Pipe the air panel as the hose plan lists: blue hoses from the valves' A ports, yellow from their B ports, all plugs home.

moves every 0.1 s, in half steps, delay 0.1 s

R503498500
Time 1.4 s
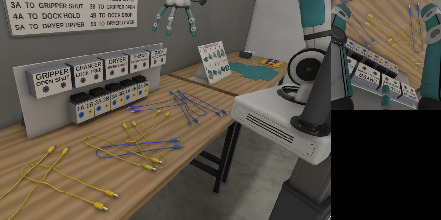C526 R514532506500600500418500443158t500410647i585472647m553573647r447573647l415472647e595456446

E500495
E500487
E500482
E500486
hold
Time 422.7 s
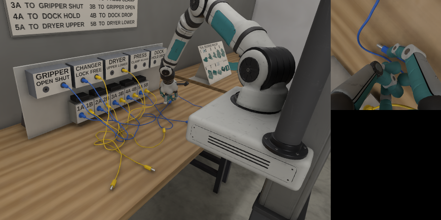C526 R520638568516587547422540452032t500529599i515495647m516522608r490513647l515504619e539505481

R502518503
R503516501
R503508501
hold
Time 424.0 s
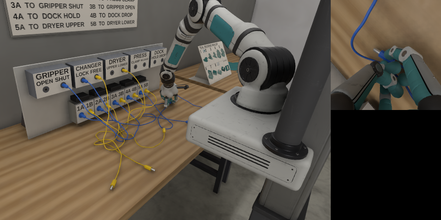C526 R521642570516587547422540452028t500529599i508494645m516522608r492506645l515504619e538508482

Rr516487486
Ri484509488
Rr515488487
Ri484511488
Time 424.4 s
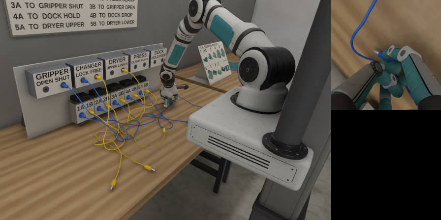C526 R521642570516587547422540452028t500529599i508493645m516522608r493507644l515504619e538508482

Ri485511488
hold
hold
Ri484510487r512486487
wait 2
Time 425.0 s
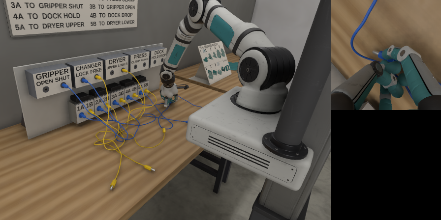C526 R521642570516587547422540452028t500529599i507492645m516522608r493507644l515504619e538508482

hold
hold
Ri485512488
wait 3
R502494499
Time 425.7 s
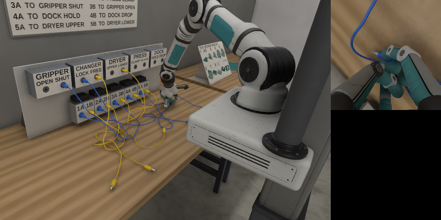C526 R521642570516587547422540452028t500529599i507492644m516522608r493506644l515504619e538508482

R502490499500502500500
R507480496500510500500
R515472493500516500500
R530484491500520500500
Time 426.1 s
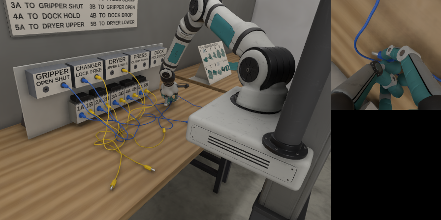C526 R522639569519587546419540457028t500528599i507492644m516522608r493506644l515504619e539506481

R542502489500524500500
R532516490500520500500
R513520494502514499500
R503514498
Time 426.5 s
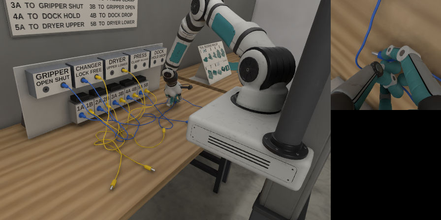C526 R529642567526587543414541470028t500529599i507492644m516522608r493506644l515504619e539507482

hold
hold
hold
Ri510497500r494508500
hold
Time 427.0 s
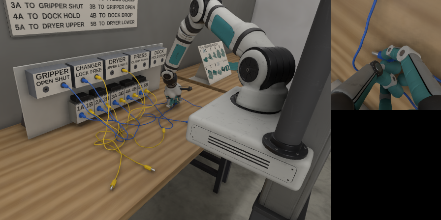C526 R529642568526586543414541470028t500528599i507492644m516522608r493507644l515504619e539508483

Rr494508500
Ri510498501r495508501
Ri504502502r499503502
Ri501504502r501501502
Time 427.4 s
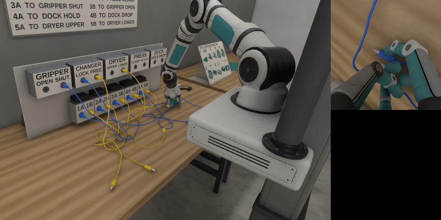C526 R529642568526586543414541470035t500529599i518489644m516522608r487515644l515504619e539508483

Ri499504502r502499502
hold
hold
Ri497502500r502498501
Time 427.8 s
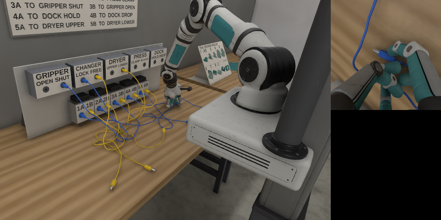C526 R529642568526586543414541470034t500528599i517494646m516522608r489515646l515504619e539508483

hold
Rr502498500
hold
hold
hold
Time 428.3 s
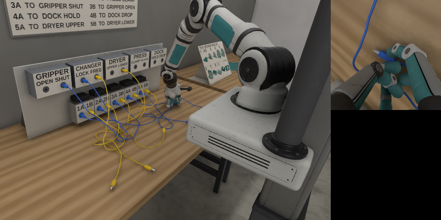C526 R529642568526586543414541470032t500529599i515495646m516522608r490513647l515504619e539508483

hold
hold
hold
R502500499500496500500
R503500498500492500500
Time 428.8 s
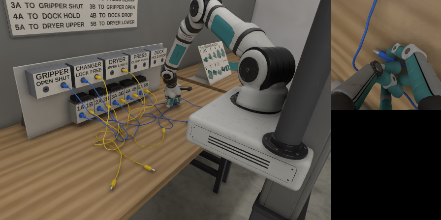C526 R529642568526586543414541470032t500528599i515495646m516522608r490513647l515504619e539508483

R503500498500490500500
R503500498501488502500
R503502498500488500500
R504500500500490500500
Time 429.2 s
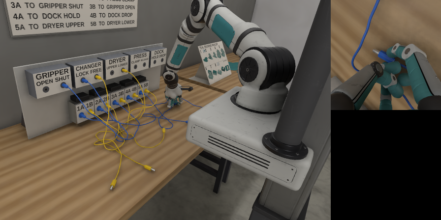C526 R529643568522586545416541463032t500529599i515495646m516522608r490513646l515504619e541507483

R504500500500490500500
R505502497500490500500r500501501
Ri501500501r500502501
hold
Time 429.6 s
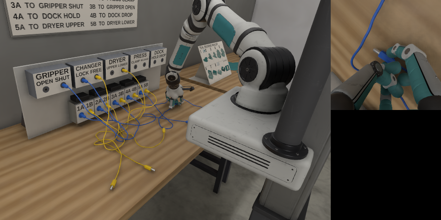C526 R530643568519586547419541457032t500528599i514495646m516522608r490512646l515504619e542506483

Ri503500502r501504501
Ri504500502r502505502
Ri492504499r509494498
Ri483506491r512487492
Rr511488492
